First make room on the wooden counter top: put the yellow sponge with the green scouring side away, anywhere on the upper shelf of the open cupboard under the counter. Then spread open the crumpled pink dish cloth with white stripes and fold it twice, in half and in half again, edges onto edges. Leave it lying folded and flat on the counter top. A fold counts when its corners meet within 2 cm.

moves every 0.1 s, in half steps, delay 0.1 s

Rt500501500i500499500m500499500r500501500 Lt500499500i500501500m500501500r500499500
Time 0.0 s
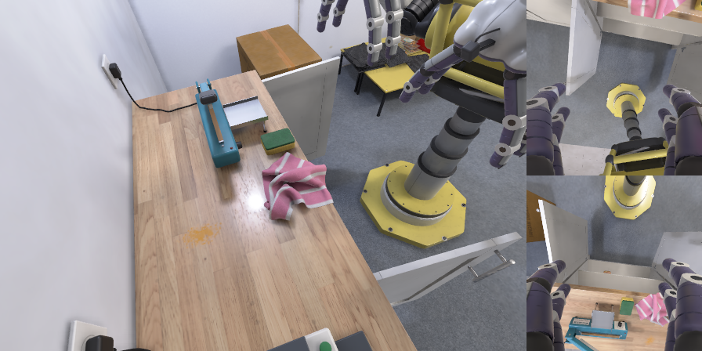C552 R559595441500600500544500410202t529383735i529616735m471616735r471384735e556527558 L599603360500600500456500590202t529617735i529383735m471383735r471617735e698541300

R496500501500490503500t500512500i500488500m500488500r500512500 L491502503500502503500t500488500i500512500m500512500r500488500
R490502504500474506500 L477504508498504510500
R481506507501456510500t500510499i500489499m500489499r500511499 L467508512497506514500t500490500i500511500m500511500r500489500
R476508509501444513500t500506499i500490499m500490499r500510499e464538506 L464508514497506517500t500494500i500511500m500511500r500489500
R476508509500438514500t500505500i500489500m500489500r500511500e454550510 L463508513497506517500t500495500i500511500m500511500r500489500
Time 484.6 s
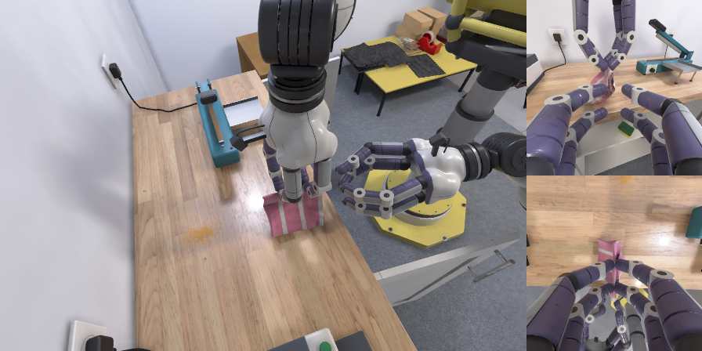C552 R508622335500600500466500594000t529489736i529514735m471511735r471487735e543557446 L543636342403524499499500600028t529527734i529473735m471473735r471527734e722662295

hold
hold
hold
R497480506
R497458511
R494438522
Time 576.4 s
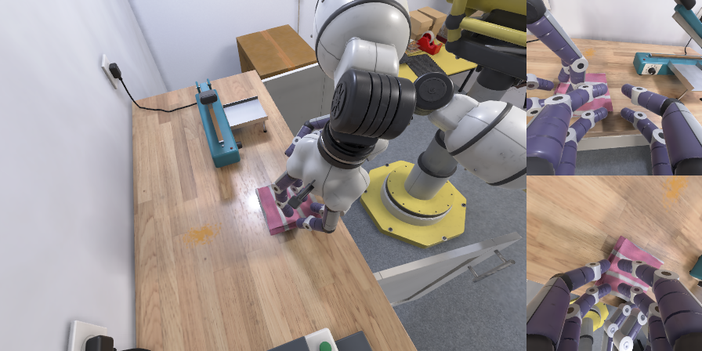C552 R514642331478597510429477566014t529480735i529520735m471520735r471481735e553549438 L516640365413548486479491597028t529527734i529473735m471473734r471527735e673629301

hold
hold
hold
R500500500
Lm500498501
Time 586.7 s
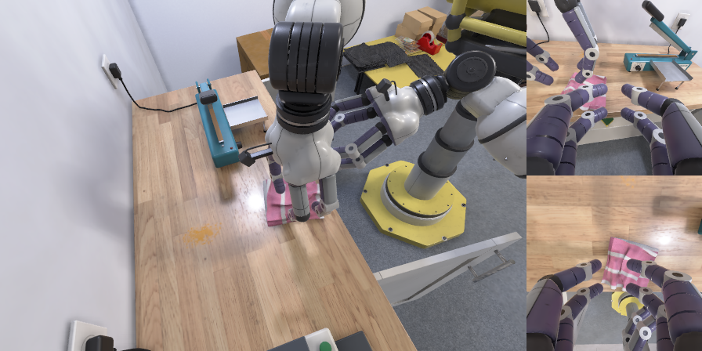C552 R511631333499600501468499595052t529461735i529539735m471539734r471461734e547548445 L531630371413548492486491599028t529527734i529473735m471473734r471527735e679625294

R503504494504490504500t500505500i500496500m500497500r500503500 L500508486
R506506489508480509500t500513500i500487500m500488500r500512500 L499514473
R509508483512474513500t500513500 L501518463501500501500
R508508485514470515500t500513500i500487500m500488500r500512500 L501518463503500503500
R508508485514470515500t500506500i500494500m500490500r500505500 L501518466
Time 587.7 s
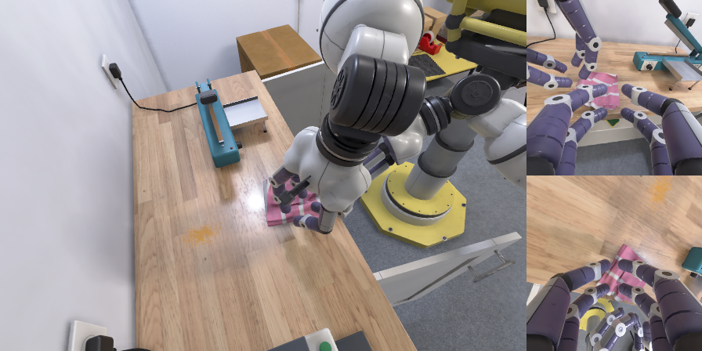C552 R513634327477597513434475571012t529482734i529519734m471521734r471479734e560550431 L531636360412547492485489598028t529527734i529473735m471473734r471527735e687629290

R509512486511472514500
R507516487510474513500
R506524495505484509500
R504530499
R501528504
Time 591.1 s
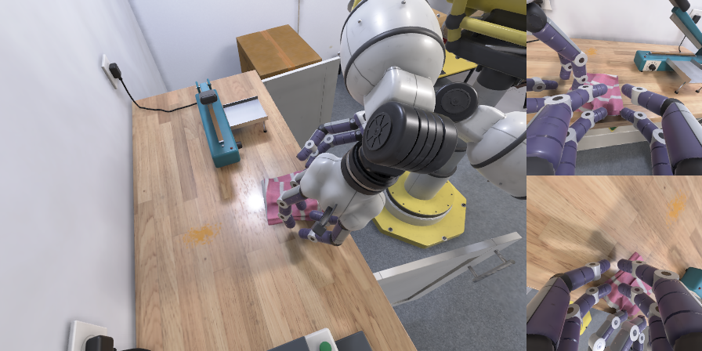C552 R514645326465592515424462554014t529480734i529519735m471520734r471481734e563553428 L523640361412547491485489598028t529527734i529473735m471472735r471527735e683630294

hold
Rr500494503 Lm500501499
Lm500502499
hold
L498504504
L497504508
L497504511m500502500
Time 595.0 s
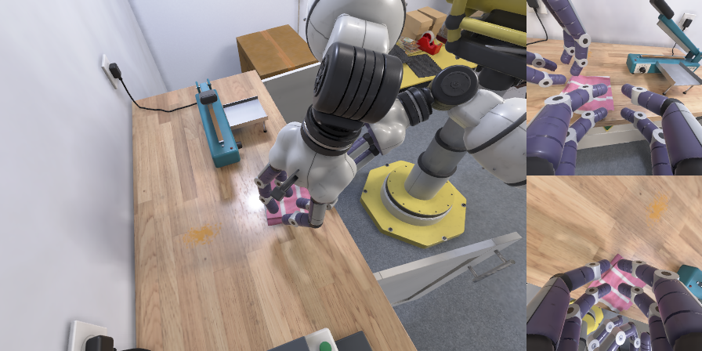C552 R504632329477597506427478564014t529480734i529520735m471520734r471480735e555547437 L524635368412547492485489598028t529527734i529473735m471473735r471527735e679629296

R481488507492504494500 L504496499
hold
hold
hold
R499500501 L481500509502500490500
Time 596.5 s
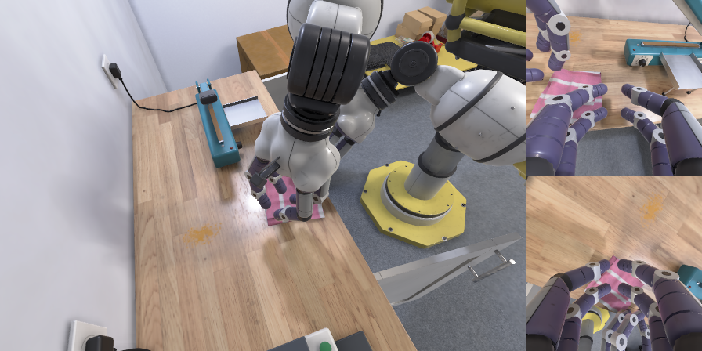C552 R501630330481598503428484567014t529480734i529520735m471520734r471480735e551546441 L513639374426567493482489598028t529527734i529473735m471472735r471527735e661616307

hold
hold
L501504499
L501508499
L500510497
L500510497
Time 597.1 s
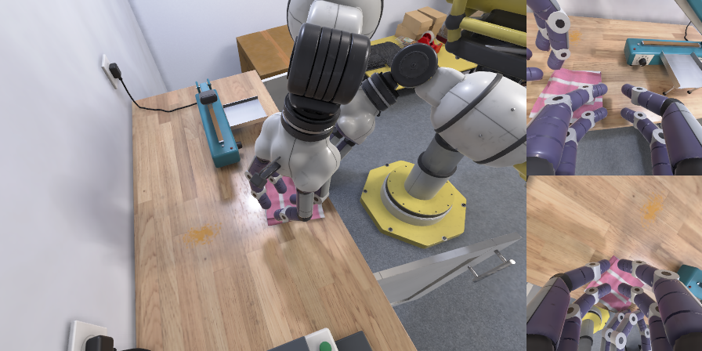C552 R501630330481598503428484567014t529480734i529520735m471520734r471480735e551546441 L513640374426567493482489598028t529527734i529473735m471472735r471527735e661617307

L500508497
L501508499
L504504499
L508504500
L511504500
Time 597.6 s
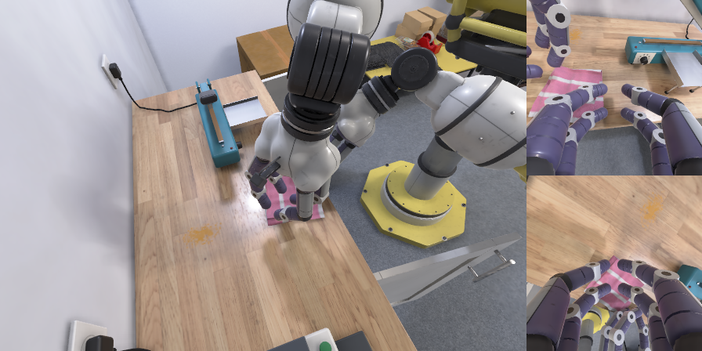C552 R501630330481598503428484567014t529480734i529520735m471520734r471480735e551546441 L513641373426567493482489598028t529527734i529473735m471473734r471527735e662618306

L510504502
L510504502
L510504502
L510504502
L508504500
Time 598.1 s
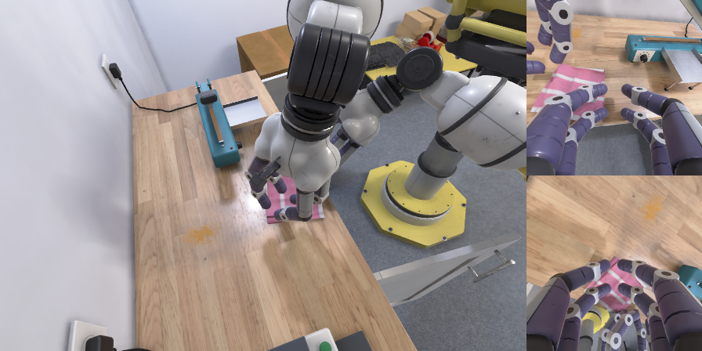C552 R501630330481598503428484567014t529480734i529520735m471520734r471480735e551546441 L516641374426567493482490598028t529527734i529473735m471474734r471527735e664619305

L506504500m500498501
hold
hold
L502504496
L502504493
L502504490m500497501
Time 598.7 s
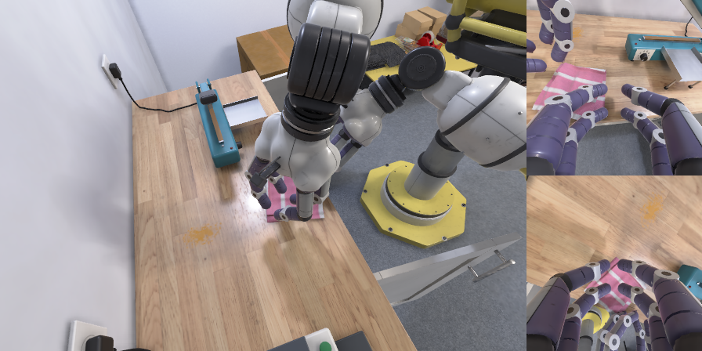C552 R501630330481598503428484567014t529480734i529520735m471520734r471480735e551546441 L517641374426567493482490598028t529527734i529473735m471474734r471527735e664619305

L502502490
L500502489m500495501
L500502489
L500502489
L502502490m500495502
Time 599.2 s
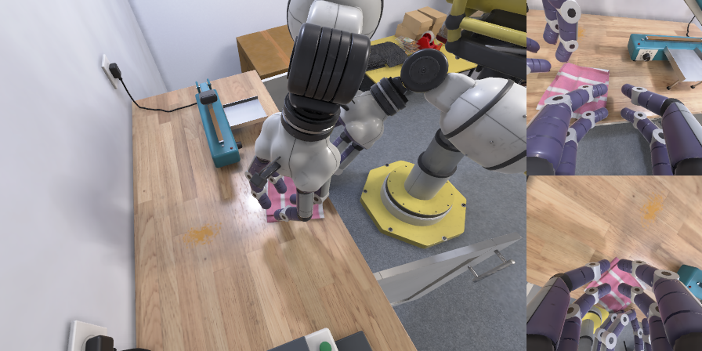C552 R501630330481598503428484567014t529480734i529520735m471520734r471480735e551546441 L517641371426567493482489598028t529527734i529473735m471474734r471527735e665619303

hold
hold
hold
L500494500
L500484500
L503476500m500498500
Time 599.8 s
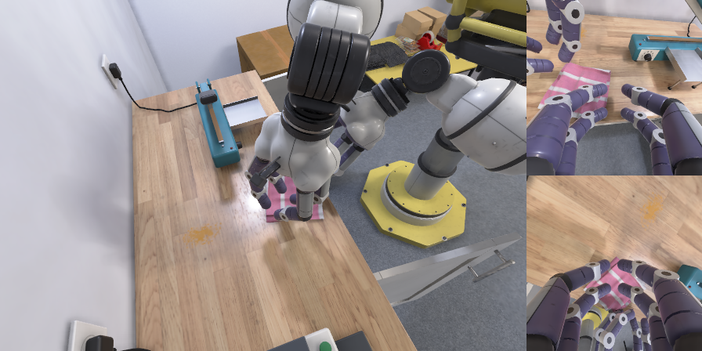C552 R501630330481598503428484567014t529480734i529520735m471520734r471480735e551546441 L518641370426567493482489598028t529527734i529473735m471471735r471527735e666618303

R500500503500502500500 L510476499500500503500m500502499
R498506518500510503500 L527480494498502507500m500503499
R495512538500518506500 L544486489497504511500
R491514549501522507500 L554486485495506513500
R491514552501524507500 L554488485497506511500
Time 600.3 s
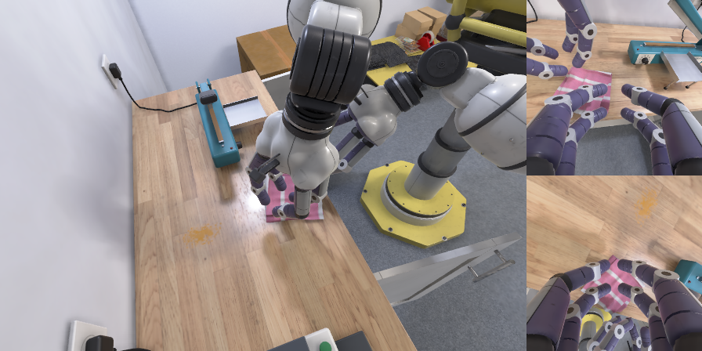C552 R500631334478597504433482572014t529480734i529520735m471520734r471480735e549544445 L523635369423563493483490598028t529527734i529473735m471472735r471527735e670618298

R491514552501524507500 L547490483498506510500
R493514554503524506500 L540492487497504508500
R491514552503526506500 L523494492498502504500
R490514551503526506500
R490514548503522506500
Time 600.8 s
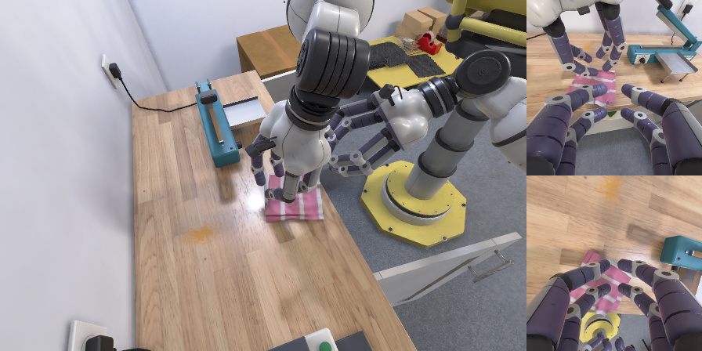C552 R498635349472595510453477585014t529480734i529520735m471520734r471480735e543538455 L534632366417555495488491599028t529527734i529473735m471472735r471527735e683621290

R493514542504518504500 L499502501
R498506524504510502500
hold
R500498500501502499500 L500500500
hold
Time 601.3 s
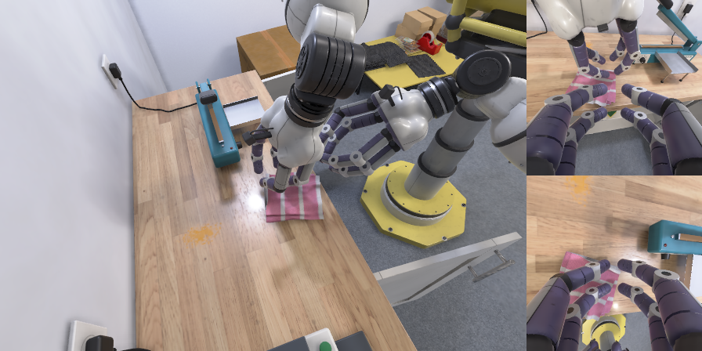C552 R496637357469594515465474590014t529480734i529520735m471520734r471480735e541537459 L534632366417556495488491599028t529527734i529473735m471472735r471527735e683621290

hold
R506512497
R510522496
R510524496
R504518499
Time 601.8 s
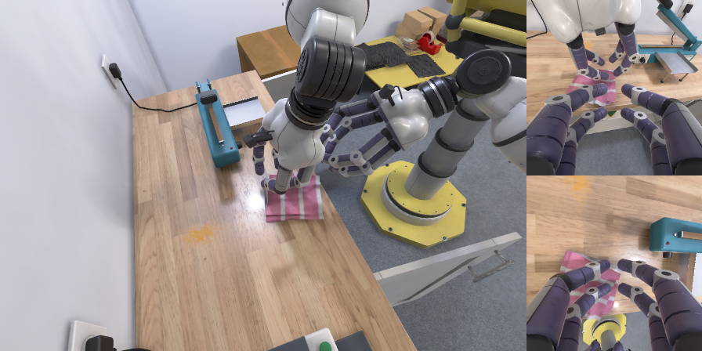C552 R497639357470594515466474590014t529480734i529520735m471520734r471480735e541538458 L534632366417556495488491599028t529527734i529473735m471472735r471527735e682621290

R503514500
R500512500
R499510499
R497510500
R493506498
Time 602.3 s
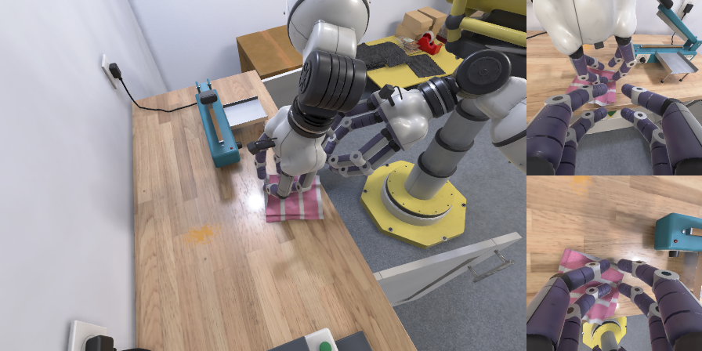C552 R498643357470594516466474590014t529480734i529520735m471520734r471480735e541540457 L534632366417556495488491599028t529527734i529473735m471472735r471527735e682621290

R487502495
R485502495r500498501
R485502495
R483502494r500497501e506502492
R485502492
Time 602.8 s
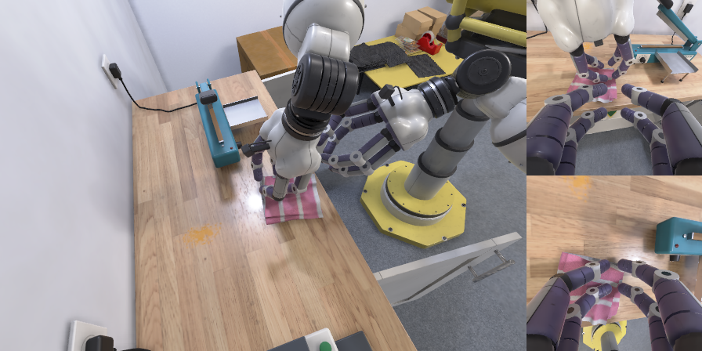C552 R495644356470594516466474590014t529480734i529520735m471520734r471482734e541542456 L534632366417556495488491599028t529527734i529473735m471472735r471527735e682621290

R485502492
R486500494r500497502
R490492495r500497502
R496480498r500497502
R496468496r500498501
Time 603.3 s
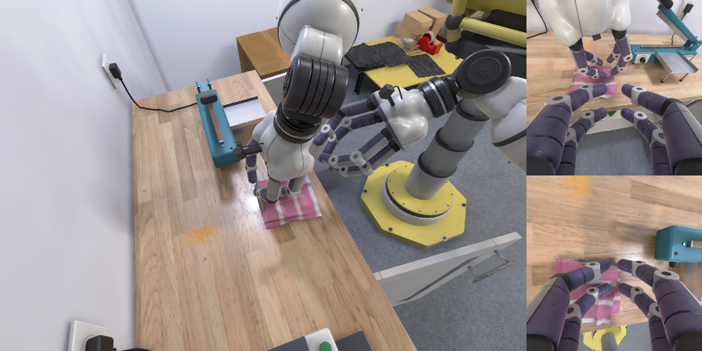C552 R491643354471594516466474590014t529480734i529520735m471520734r471480735e542543454 L534632366417556495488491599028t529527734i529473735m471472735r471527735e682621290

R490460490r500501499
R485458481
R484458477
R484460477
R486466480
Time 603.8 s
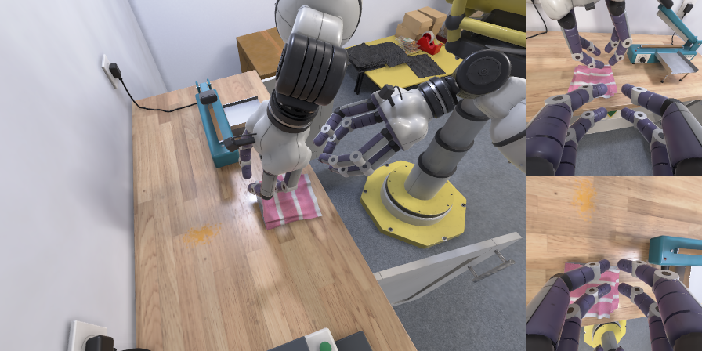C552 R488633351471594515466475590014t529480734i529520735m471520734r471480735e545541451 L534632366417556495488491599028t529527734i529473735m471472735r471527735e682621290

R492480488
hold
hold
hold
L479502501500498497500
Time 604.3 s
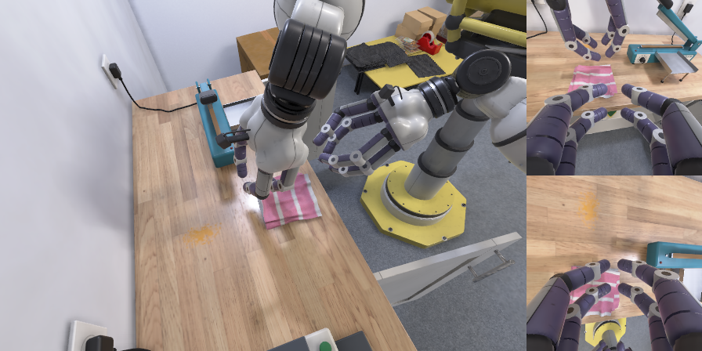C552 R487628348470594516466474590014t529480734i529520735m471520734r471480735e548542447 L534632366417556495488491599028t529527734i529473735m471472735r471527735e682621290

L453506503502498493500
R497502500 L436508505502496490500
L436510502502494490500
L443514504502494490500
L455518501502496493500
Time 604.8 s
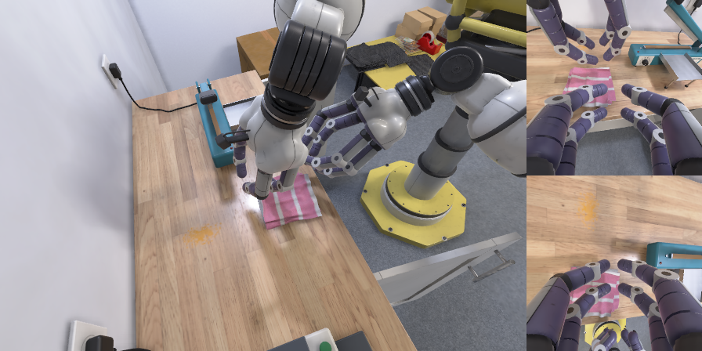C552 R486629348470594516466474590014t529480734i529520735m471520734r471480735e548542447 L523634366421561494485490598028t529527734i529473735m471472735r471527735e672618296

L473522501
L492522500
L500524500
L500522500
R500500500 L500514500
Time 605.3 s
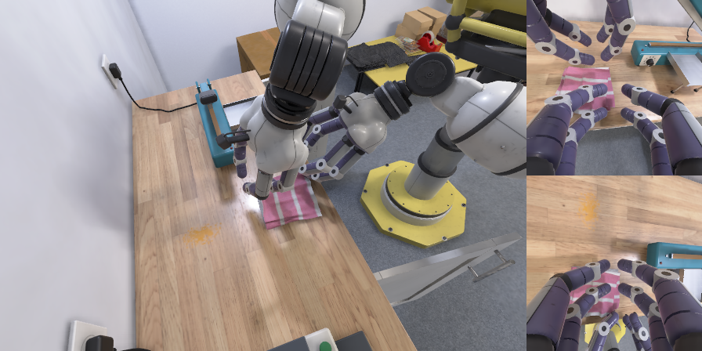C552 R486629348470594516466474590014t529480734i529520735m471520734r471480735e548542447 L516639367424564493483490598028t529527734i529473735m471472735r471527735e668618300

hold
hold
hold
L497502506
L497502511
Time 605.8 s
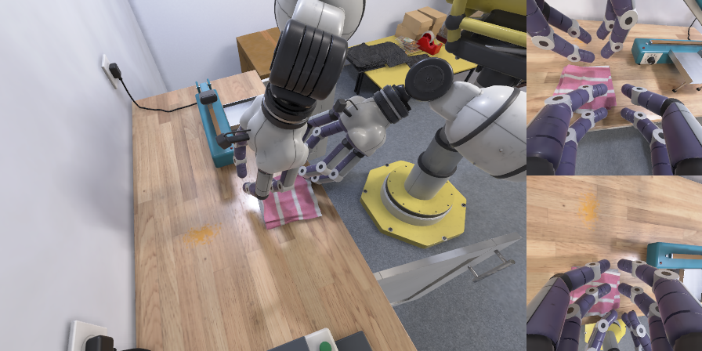C552 R486628348470594515466474590014t529480734i529520735m471520734r471480735e548542447 L516641367423564493483490598028t529527734i529473735m471473734r471527735e669619300

L495502515
L494502514
L497502508
hold
L500502500
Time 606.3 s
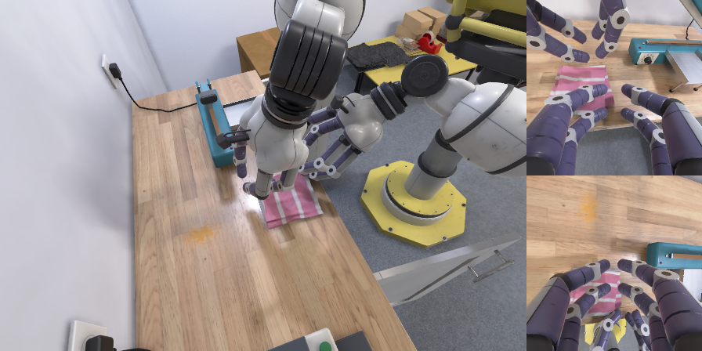C552 R486629348470594515466474590014t529480734i529520735m471520734r471480735e548542447 L516641369423564493483491598028t529527734i529473735m471472735r471527735e667619302

hold
L500500500m500501500
L500492500
L500484500
L501476499
L504474496499498499500
L515480486496496498500m500499500
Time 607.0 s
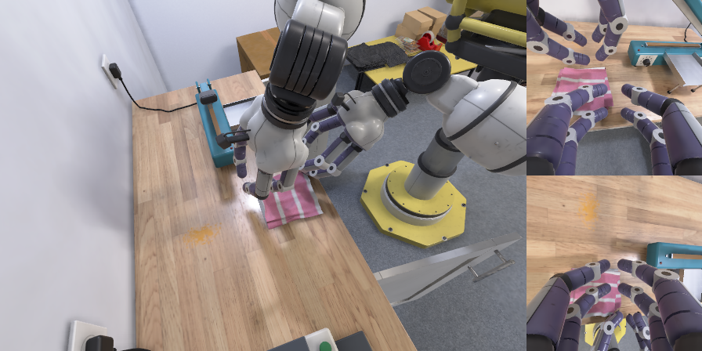C552 R486628348470594515466474590014t529480734i529520735m471520734r471480735e548542447 L516638369423564493483490598028t529527734i529473735m471473734r471527735e666617302

L525488480493494498500
L531494471493494498500
L531496471492492497500
L529498473492492497500
L525498480492494497500e507498493
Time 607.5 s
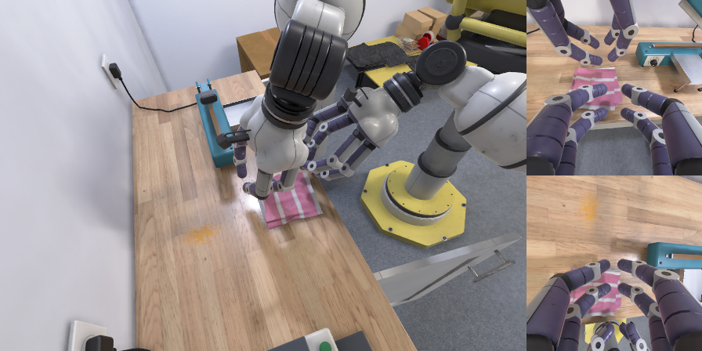C552 R486629348470594515466474590014t529480734i529520735m471520734r471480735e548542447 L522635363425564486478496598028t529527734i529473735m471472735r471527735e669614298

L515500486e503500497
hold
hold
hold
L486502491t500506500i500494500m500495500r500505500
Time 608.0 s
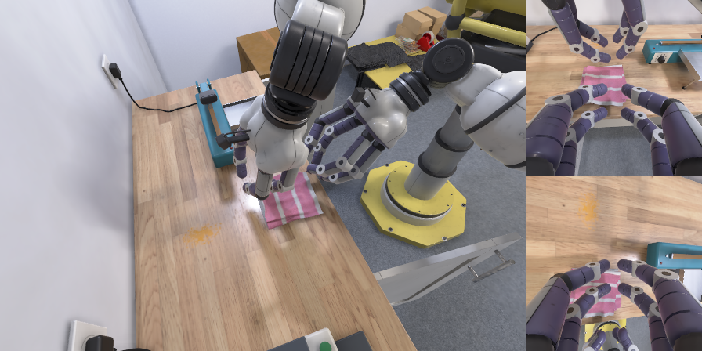C552 R486629348470594515466474590014t529480734i529520735m471520734r471480735e548542447 L526635360426564482476499597028t529527734i529473735m471472735r471527735e670614297

L474506481497500500500
L468510475
L472510479r500502500
L481512485
L488516490
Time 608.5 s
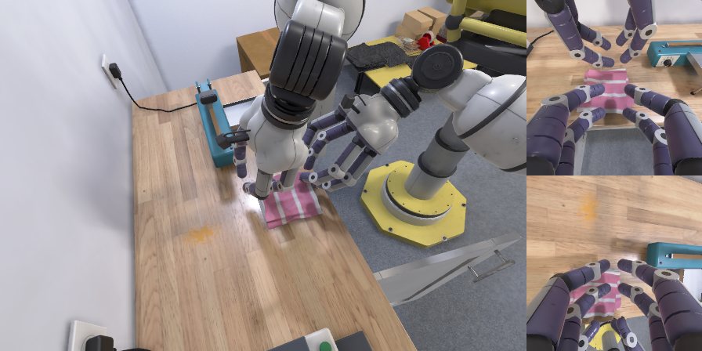C552 R486629348470594516466474590014t529480734i529520735m471520734r471480735e548542447 L520636356426565481476501597040t529533734i529468735m471468735r471532735e668613298

L494518497499502501500
L499518499
L500516500
L500514500
L500510500
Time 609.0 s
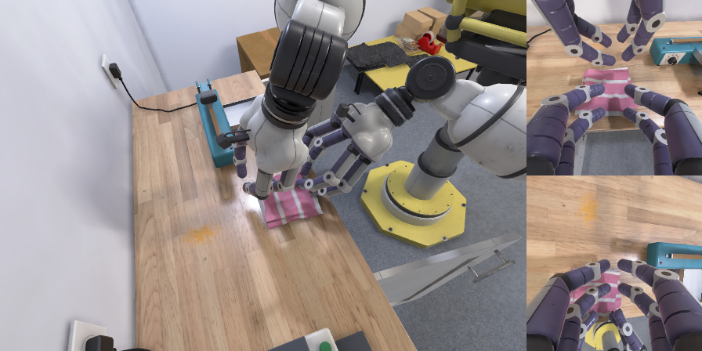C552 R486629348470594515466474590014t529480734i529520735m471520734r471480735e548542447 L518641355426564481476501597040t529533734i529467735m471468735r471533735e669615298

hold
hold
L500506500499502499500
L499506501499504499500
L499506501499502499500m500499500
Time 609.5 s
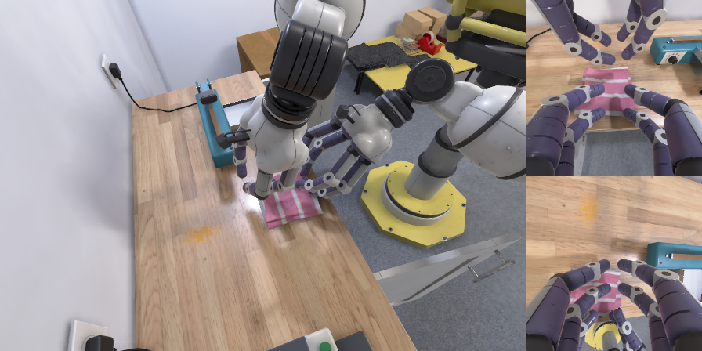C552 R486628348470594515466474590014t529480734i529520735m471520734r471480735e548542447 L518641355426564481477502597040t529533734i529467735m471468734r471533735e669615298

hold
hold
hold
L500506497t500495500i500505500m500505500r500495500
L502506493t500490500m500510500r500491500
L500506492t500495500i500505500r500496500
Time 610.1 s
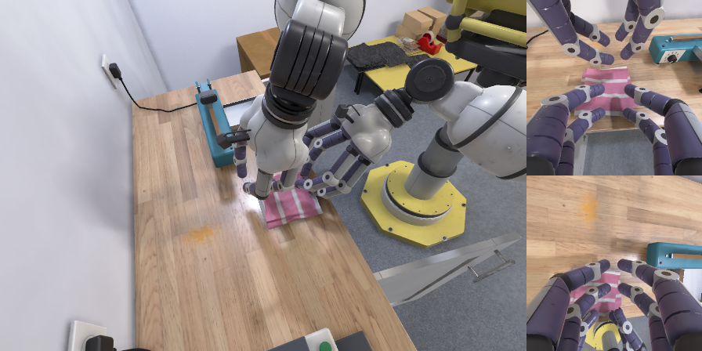C552 R486628348470594515466474590014t529480734i529520735m471520734r471480735e548542447 L518641355426564481478503597038t529532734i529468735m471468734r471532734e669615298

L500506492t500496500i500505500m500504500r500496500
L502506493t500498500i500505500m500503500r500497500
L502506493t500495499i500507498m500506498r500493498
Lt500499501i500502500m500501501r500498501
L502504496t500495498i500509497m500507498r500492498
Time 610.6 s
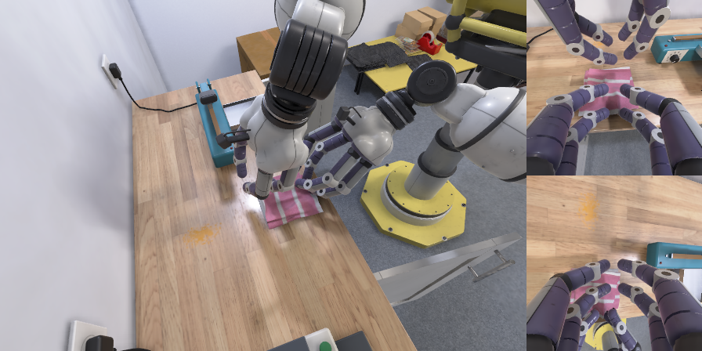C552 R486628348470594515466474590014t529480734i529520735m471520734r471480735e548542447 L518641353426564481478503597020t529523734i529477734m471478733r471523734e670615297

R500500500 Lt500501501i500499501m500498502r500502501
Lr500502501
L499504501m500495502
Lt500501500m500494502r500502501
hold
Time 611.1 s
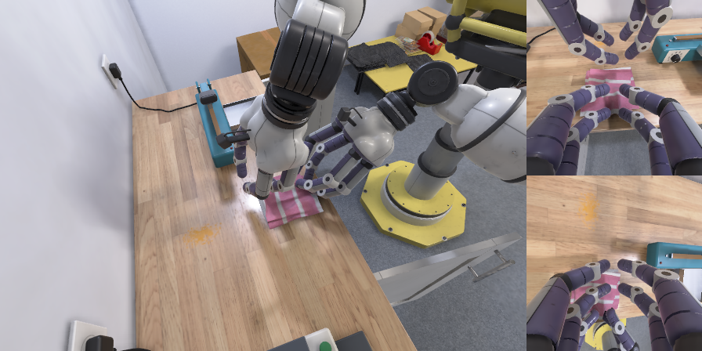C552 R486628348470594515466474590014t529480734i529520735m471520734r471480735e548542447 L519641353426564481478503597019t529522735i529478734m471480734r471522734e671615297

Lt500494500i500505500m500503501r500496500
L500506497t500495500
L500506494t500495500i500505500m500504500r500495500
L500506494t500495500i500505500m500505500r500495500
Lt500495500i500505500m500504500r500495500
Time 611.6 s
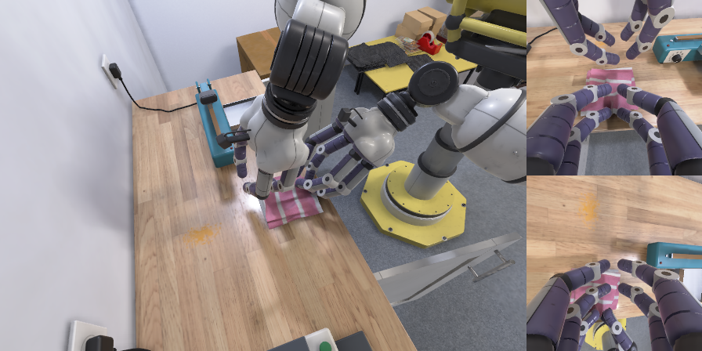C552 R487628348470594515466474590014t529480734i529520735m471520734r471480735e548542447 L519641352426564481478503597008t529517735i529483735m471483734r471518735e671615297

L500506497t500495500i500505500m500504501r500495500
L500506497t500495500i500505500m500504500r500495500
Lt500495500i500505500m500505500r500495500
Lt500494500i500506500m500505500r500493499
Li500507499m500501500r500492499
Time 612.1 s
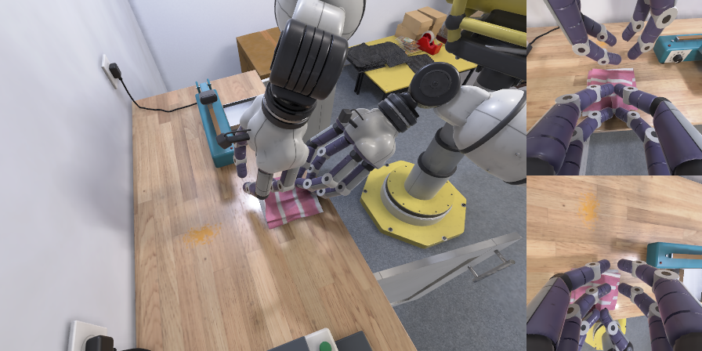C552 R486628348470594515466474590014t529480734i529520735m471520734r471480735e548542447 L519641351426564481478503597000t529510735i529488736m471487735r471514736e671615296

Lt500495498i500506497m500504498r500493497
Lt500491496i500513495m500511496r500487495
Lt500487494i500518492m500517494r500482492
Lt500486493i500521490m500520492r500479490
Lt500486493
Li500521491r500479491
Lt500486494
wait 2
L499500501
L497494503
L497486506
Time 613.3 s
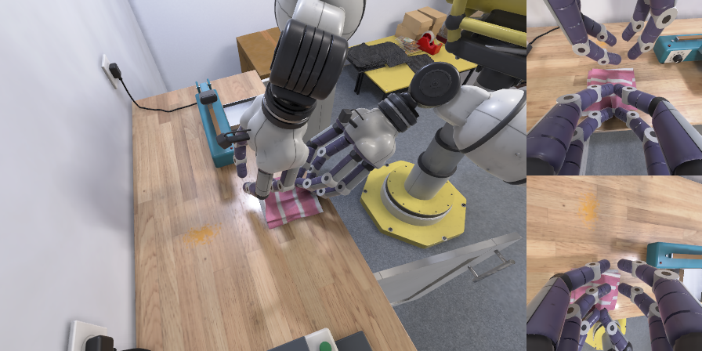C552 R486628348470594515466474590014t529480734i529520735m471520734r471480735e548542447 L519641351426564481478503597000t529508735i529489736m471487735r471513736e671614296

L497482508
L497482511
L495484510
L497488506
L499494501
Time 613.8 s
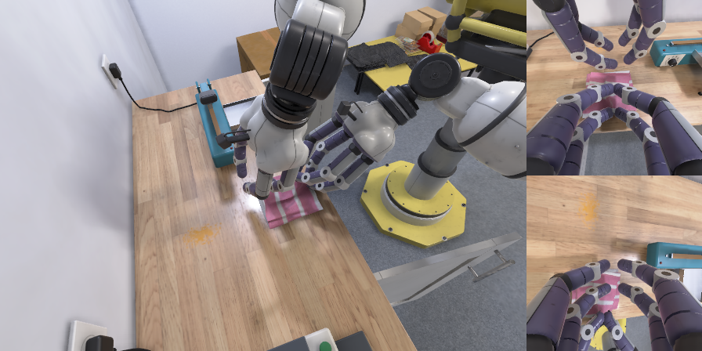C552 R486628348470594515466474590014t529480734i529520735m471520734r471480735e548542447 L518637353426564481478503597000t529508735i529489736m471487735r471513736e669612297

hold
hold
hold
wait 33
L500494497
L502488496
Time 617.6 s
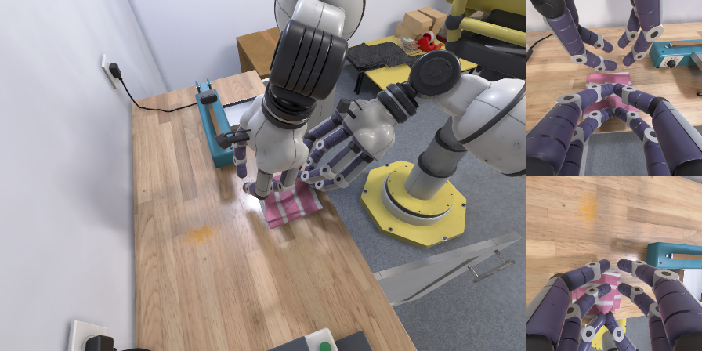C552 R486628348470594515466474590014t529480734i529520735m471520734r471480735e548542447 L518636353426564481478503597000t529508735i529489736m471487735r471513736e669612297

L503484494
L502486496
L500490497
hold
hold
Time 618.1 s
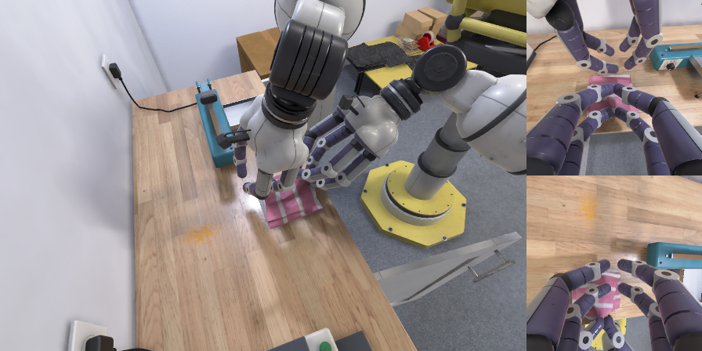C552 R486628348470594515466474590014t529480734i529520735m471520734r471480735e548542447 L518633352426564481478503597000t529508735i529489736m471487735r471513736e669610296

hold
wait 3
L497504503
L493510507
L491512508
L490510507
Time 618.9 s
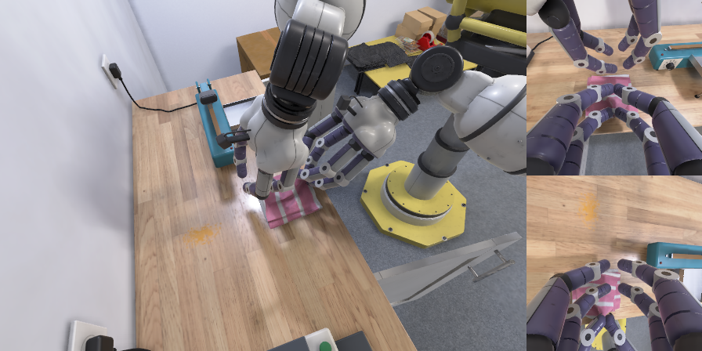C552 R486628348470594515466474590014t529480734i529520735m471520734r471480735e548542447 L517635353426565481478503597000t529508735i529489736m471487735r471513736e668610297

L491508505
L493508507
L496506507
hold
hold
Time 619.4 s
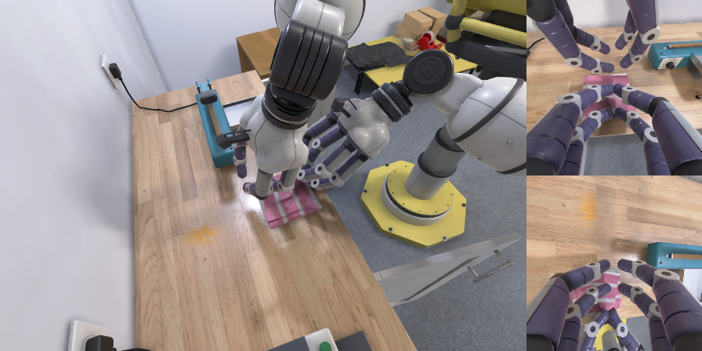C552 R486629348470594515466474590014t529480734i529520735m471520734r471480735e548542447 L515637355426564481478503597000t529508735i529489736m471487735r471513736e667611299

hold
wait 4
L499492499t500487494i500519491m500518492r500480491
L499486499t500497496i500509494m500508495r500490494
L499486501t500511499i500493498m500494499r500506498
L500494506t500517499i500484499m500486500r500514499
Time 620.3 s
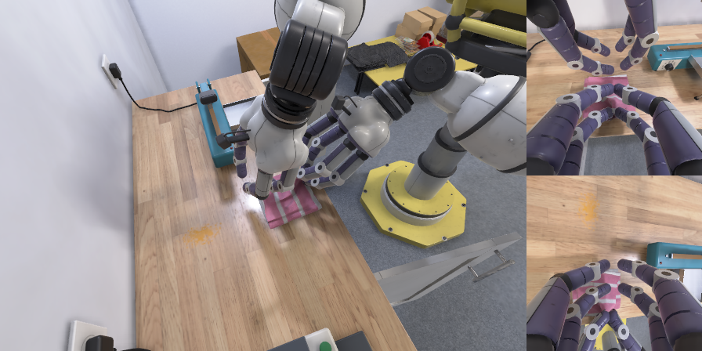C552 R486628348470594515466474590014t529480734i529520735m471520734r471480735e548542447 L515635355426564481478503597000t529510734i529489735m471487734r471513735e667611299

L498500507t500516501i500484501m500484501r500516500
L497502508i500489501m500489501r500511501
L497502508m500496500r500504500
L498500507
L498500507m500501500
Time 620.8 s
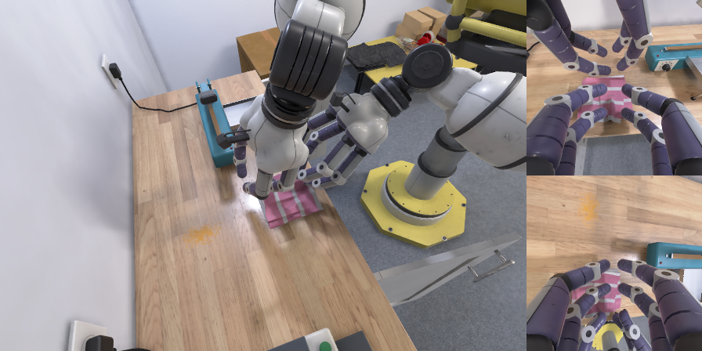C552 R486628348470594515466474590014t529480734i529520735m471520734r471480735e548542447 L515635357426564481478503597029t529527735i529473735m471472734r471528735e665610300

L498500507
L498500507
L500500506
hold
hold
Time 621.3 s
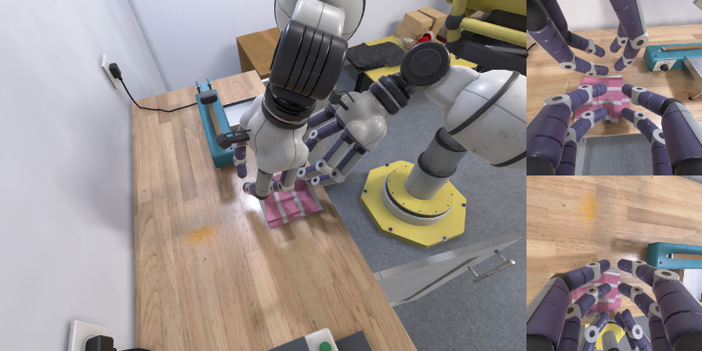C552 R486629348470594515466474590014t529480734i529520735m471520734r471480735e548542447 L514635358426564481478503597030t529528735i529472735m471472735r471528734e664610301

hold
L500500511506488503500
L502500523510476505500
L503500533513470505500e465520547
L502500531511468503500
L501506527510472505500e465498541
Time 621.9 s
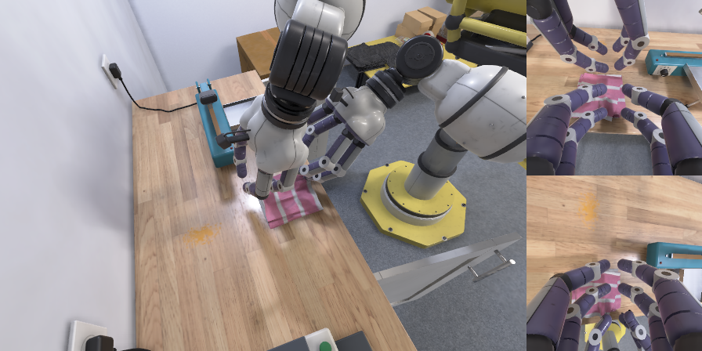C552 R486629348470594516466474590014t529480734i529520735m471520734r471480735e548542447 L515634362427564476465496594030t529528735i529472735m471472735r471528734e660613306

L498512521507476504500e471474525
L498514510504486502500e481472512
L498514504e494474497
L499516496e500478492
L499518496501500499500e503486492
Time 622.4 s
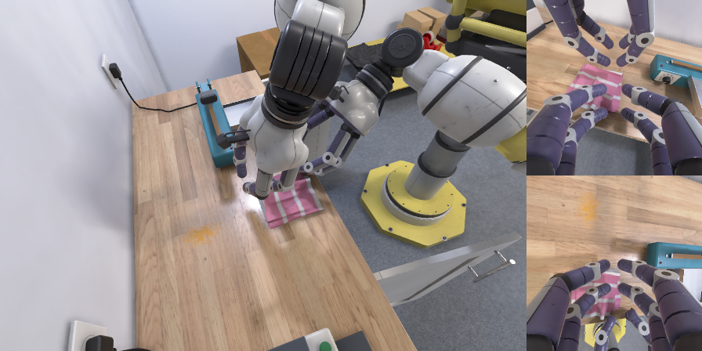C552 R486628348470594516466474590014t529480734i529520735m471520734r471480735e548542447 L515637366430564467449489586030t529528735i529472735m471472735r471528734e654609312

L497516497e503492494
L497514497
L500510497
L500506500
L498502507
